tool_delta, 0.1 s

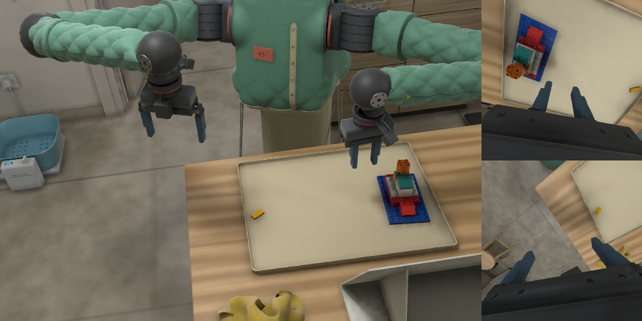R -208 804 957, 0 100 0, 97 0 -25, 110. L 217 937 974, 0 100 0, -98 0 -19, 38. Camera 1067, -5 68 73, 100 8 0

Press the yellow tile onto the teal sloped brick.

R500500500500500500500 L498559501500500487500
